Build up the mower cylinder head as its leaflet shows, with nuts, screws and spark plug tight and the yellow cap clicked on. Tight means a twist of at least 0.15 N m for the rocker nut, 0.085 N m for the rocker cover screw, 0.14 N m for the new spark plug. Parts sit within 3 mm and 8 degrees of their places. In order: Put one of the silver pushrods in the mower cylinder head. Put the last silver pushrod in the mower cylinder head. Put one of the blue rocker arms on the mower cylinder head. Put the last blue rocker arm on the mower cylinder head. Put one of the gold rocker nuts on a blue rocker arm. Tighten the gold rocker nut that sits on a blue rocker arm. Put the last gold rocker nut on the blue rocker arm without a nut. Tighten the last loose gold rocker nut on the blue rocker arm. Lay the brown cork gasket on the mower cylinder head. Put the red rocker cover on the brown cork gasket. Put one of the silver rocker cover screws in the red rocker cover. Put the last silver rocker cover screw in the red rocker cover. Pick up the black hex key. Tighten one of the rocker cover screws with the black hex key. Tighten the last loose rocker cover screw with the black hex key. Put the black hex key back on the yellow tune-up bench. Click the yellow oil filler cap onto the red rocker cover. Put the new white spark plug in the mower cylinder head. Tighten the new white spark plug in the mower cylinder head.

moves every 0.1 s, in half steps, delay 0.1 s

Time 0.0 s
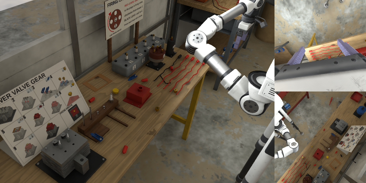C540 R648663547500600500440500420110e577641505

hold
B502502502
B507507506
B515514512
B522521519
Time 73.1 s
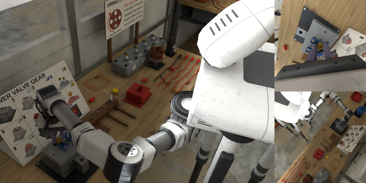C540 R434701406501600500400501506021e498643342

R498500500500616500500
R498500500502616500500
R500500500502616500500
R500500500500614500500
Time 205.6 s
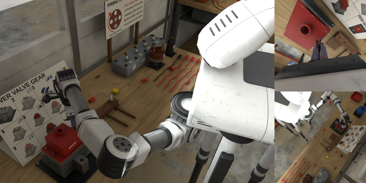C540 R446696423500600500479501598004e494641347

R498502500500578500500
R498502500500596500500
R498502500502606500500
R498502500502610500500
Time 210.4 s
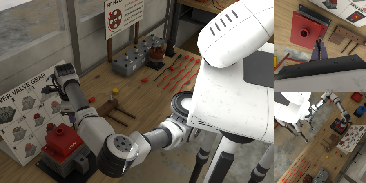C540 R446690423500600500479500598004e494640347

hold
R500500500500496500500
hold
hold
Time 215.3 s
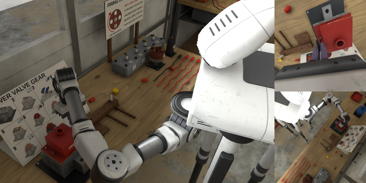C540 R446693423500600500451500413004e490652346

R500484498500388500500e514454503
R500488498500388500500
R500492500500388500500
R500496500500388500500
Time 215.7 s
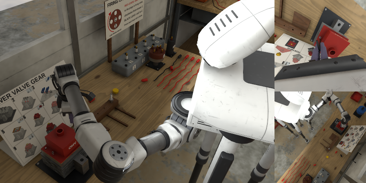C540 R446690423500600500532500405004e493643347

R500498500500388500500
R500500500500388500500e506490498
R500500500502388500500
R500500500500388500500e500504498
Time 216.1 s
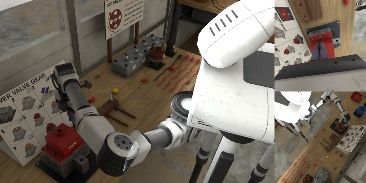C540 R446690423500600500592500460004e495638347

R500498498500388500500e500500500
R500500500500388500500e498508498
R500500500500388500500e500498500
R500502500500388500500e498506500
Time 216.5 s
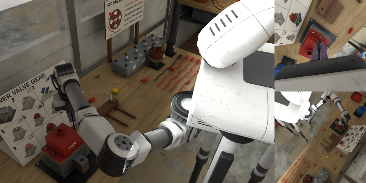C540 R446690423500600500591500542004e495639347

R502502500500388500500e502496500
R502502500500388500500e498502502
R500500500500388500500e500496502
R500500502500388500500e496506502
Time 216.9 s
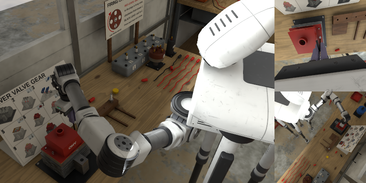C540 R446690423500600500529500596004e495639347

R500498500500394500500e498502502
R500500500500434500500
R500500500500476500500
hold
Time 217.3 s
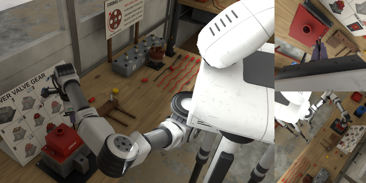C540 R446690423500600500469500595004e495639347

hold
R500512500
R500524500
R500524500
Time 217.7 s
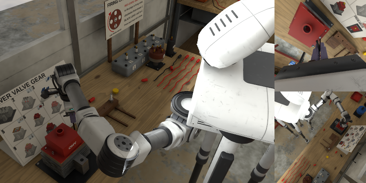C540 R446692423500600500469500595004e494640347

R500516500
R500510500
R500506498
hold
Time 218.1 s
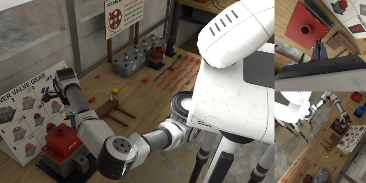C540 R446695423500600500469500595004e494641346

R500502500
R500506502
R500508502
hold
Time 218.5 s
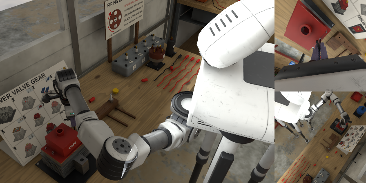C540 R446696423500600500469500595004e494641346

R500502500
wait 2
R500502500500522500500
R500502500500550500500
R498502500500578500500
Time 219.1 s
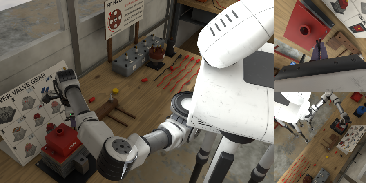C540 R446696423500600500480500598004e494643346

R498502500500598500500
R498502500500606500500
R498502500500608500500
R498502500500610500500
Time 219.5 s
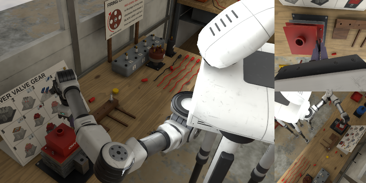C540 R446696423500600499549500587004e491649346

R498502500502610500500
R500502500502608500500e500506498
R500502500502608500500
R500502500500610502500e500506498
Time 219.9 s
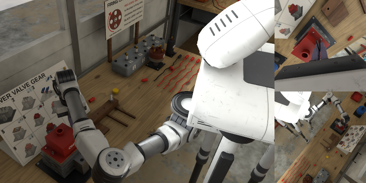C540 R446696423500600500597500524004e491652345

R500502500500610500500e502494500
R500502500500608500500
R500502500500608500500e496510502
R498502500500608500500e500492504
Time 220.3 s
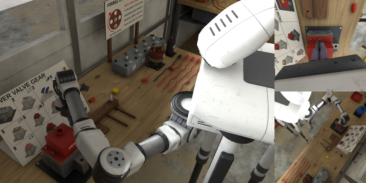C540 R446696422499600500584501446004e490653345

R498502500500608498500
R500502500500608500500
R500502502500608500500e500494502
R500502502500608500500
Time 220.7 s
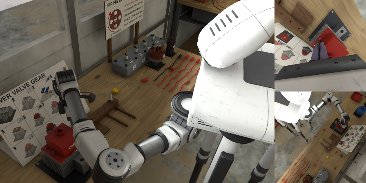C540 R446696423500600501518501402004e490653346

R500502500500608500500e496510502
R500502500500608500500
R502502500500600500500
R502502500500564500500
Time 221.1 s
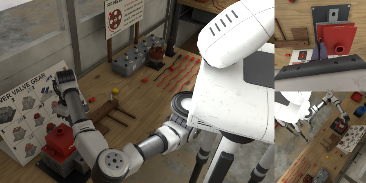C540 R446696423500600500442501418004e489656346

hold
hold
R500502500500500500500
hold
R500500500500498500500
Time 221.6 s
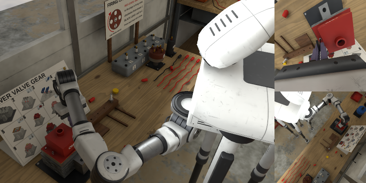C540 R446696423500600501427500431004e489657346

R500494500500492500500
R502484500500482500500
R502478498500446500500
R500480498500408500500
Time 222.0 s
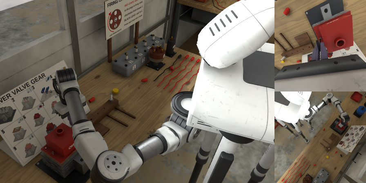C540 R446693423500600501442500418004e490654346

R498484500500390500500
R498484500500388500500
R500488500500388500500
R500492498500388500500e516456503
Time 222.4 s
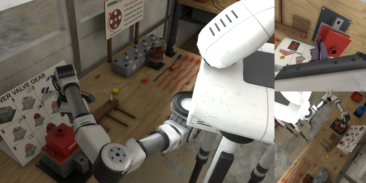C540 R446690423500600500522500402004e492646346

R500496500500388500500e516458503
R500500500502388500500
R500502500502388500500e506488500
R500500500500388500500e502494502
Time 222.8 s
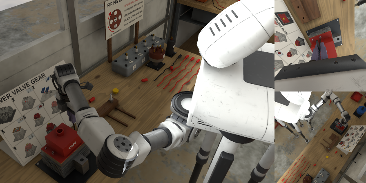C540 R446690422499600500587501451004e495639347

R500500500500388500500e496506502
R500500500500388500500
R500500500500388500500e500500500
R500498498500388500500e500500500
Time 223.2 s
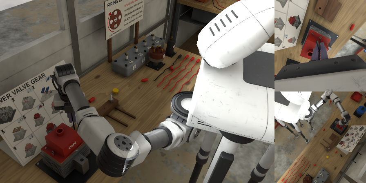C540 R446690422500600499594500533004e495639347

R500500500500388500500e498508498
R500500500500388500500e500500500
R500500500500388500500e502496500
R500500500500388500500e502498498
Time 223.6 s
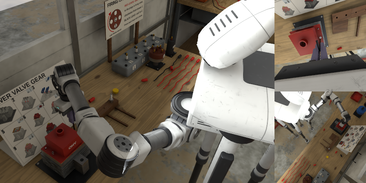C540 R446690423500600500539500592004e495639347

R500500502500388500500e500502498
R500500502500396500500e498504500
R500500500500434500500
R502500500500476500500
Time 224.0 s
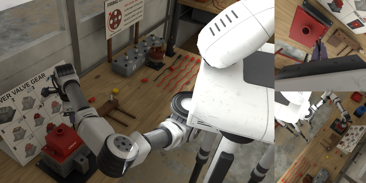C540 R446690423500600500470500595004e495639347

hold
hold
R498510500
R500522500
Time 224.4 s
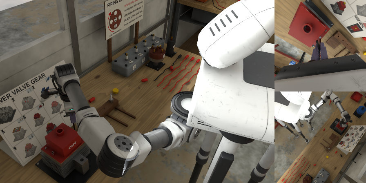C540 R446691423500600500469500595004e495639347

R500524500
R500518500
R500510500
R500504500
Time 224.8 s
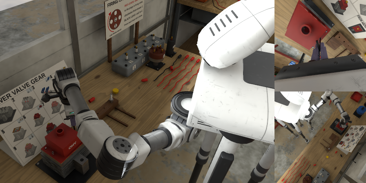C540 R446695423500600500469500595004e494641346

R500504500
R500504500
R500506500
R498506500
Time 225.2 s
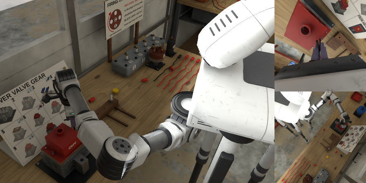C540 R446696423501600500469500595004e494641346

R498506500
hold
hold
R498502500500522502500
R498502500500550502500e492522498
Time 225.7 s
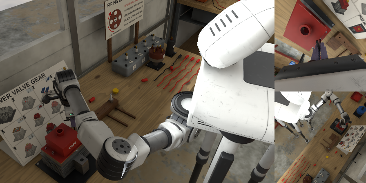C540 R446696423501600500471500596004e494642346

R498502500500576502500
R498502500500596500500
R498502500500606500500
R498502500500610502500
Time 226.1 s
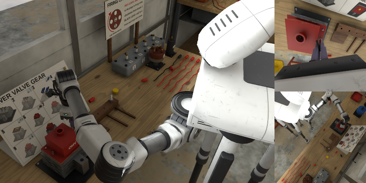C540 R446696423501600499530500595004e492648346

R498502500502610502500
R498502500500608500500
R498502500500608500500e500500500
R498502500500610500500
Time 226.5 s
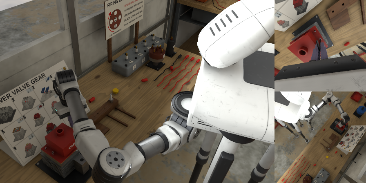C540 R446696423500600499590500544004e490652346

R500502500502610502500e500508498
R500502500500608500500e502494500
R500502502500608500500
R500502502500608500500e498506500
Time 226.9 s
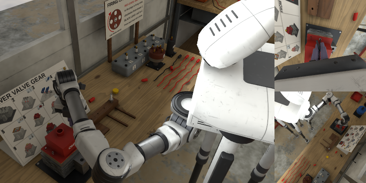C540 R446696422500600500593500464004e490653346

R500502500500608500500e504490498
R500502500500608500500
R500502502500608500500e498510498
R500502502500608500500e502494500
